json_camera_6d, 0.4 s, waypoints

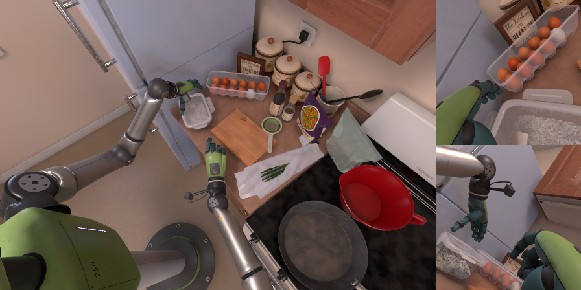R -25 15 823, 0 -48 88, -9 -87 -48, 42, tips 15 8 117, 15 86 118, 6 44 74, -10 40 66, -22 39 60. L -117 -198 937, 15 42 89, -48 82 -30, 96, tips 15 30 113, 21 -123 113, 4 -124 114, -12 -124 110, -29 -120 90. Camera 830, -8 -45 -89
{"right": {"position": [-0.025, 0.015, 0.823], "rotation": [-0.996, 0.080, 0.040, -0.090, -0.871, -0.482], "gripper": 0.042, "thumb": [0.015, 0.008, 0.117], "index": [0.015, 0.086, 0.118], "middle": [0.006, 0.044, 0.074], "ring": [-0.010, 0.040, 0.066], "little": [-0.022, 0.039, 0.060]}, "left": {"position": [-0.117, -0.198, 0.937], "rotation": [0.862, 0.386, -0.328, -0.483, 0.821, -0.303], "gripper": 0.096, "thumb": [0.015, 0.030, 0.113], "index": [0.021, -0.123, 0.113], "middle": [0.004, -0.124, 0.114], "ring": [-0.012, -0.124, 0.110], "little": [-0.029, -0.120, 0.090]}}

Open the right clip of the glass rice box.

{"right": {"position": [-0.025, 0.015, 0.823], "rotation": [-0.996, 0.080, 0.041, -0.090, -0.871, -0.482], "gripper": 0.041, "thumb": [0.015, 0.008, 0.117], "index": [0.015, 0.086, 0.118], "middle": [0.006, 0.043, 0.073], "ring": [-0.010, 0.040, 0.066], "little": [-0.021, 0.039, 0.060]}, "left": {"position": [-0.126, -0.218, 0.947], "rotation": [0.538, 0.722, -0.435, -0.826, 0.554, -0.101], "gripper": 0.096, "thumb": [0.015, 0.031, 0.112], "index": [0.021, -0.124, 0.112], "middle": [0.004, -0.124, 0.113], "ring": [-0.012, -0.125, 0.109], "little": [-0.029, -0.120, 0.089]}}
